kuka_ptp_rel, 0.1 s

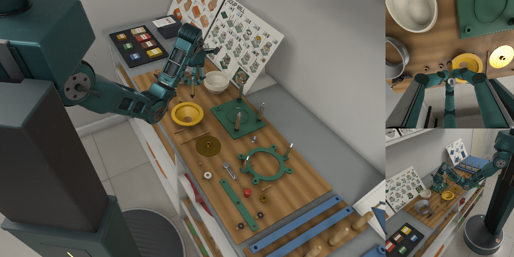R joints 32 34 102 17 -101 161, 506 -227 157, -4 1 -100, -100 7 4, 9, tips 0 -9 152, 13 7 152, -13 7 152. Torso joints 655. Base. Camera -348 -338 864, 65 8 -76, 13 -99 0

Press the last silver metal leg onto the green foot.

PTP_REL {A1 2.33, A2 1.71, A3 -3.30, A4 -0.33, A5 1.63, A6 -0.22}
GRIP(0.0)
SET_middle({middle_x 1.7, middle_y -0.2, middle_z -0.7})
